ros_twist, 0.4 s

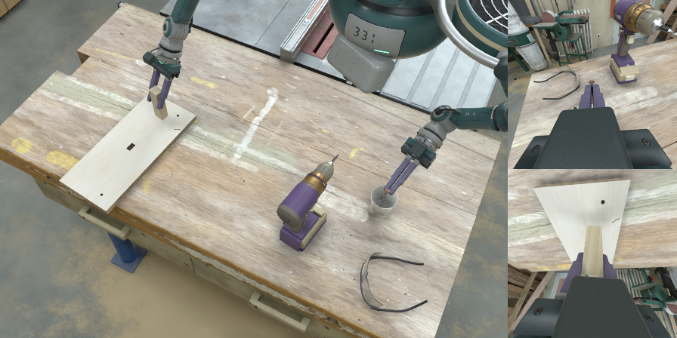R 230 -556 126, 48 -13 -87, 26 97 0, 31. L 202 149 132, 88 -24 -42, -26 -96 0, 3. Camera 994 187 1300, -49 -27 -83, -47 88 -1

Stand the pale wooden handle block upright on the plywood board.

right_twist: {linear: {x: -0.001, y: -0.001, z: -0.052}, angular: {x: 0.00, y: 0.00, z: 0.00}}
right_gripper: {position: 0.000}
left_twist: {linear: {x: -0.001, y: -0.003, z: -0.070}, angular: {x: 0.00, y: 0.00, z: 0.00}}
left_gripper: {position: 0.000}
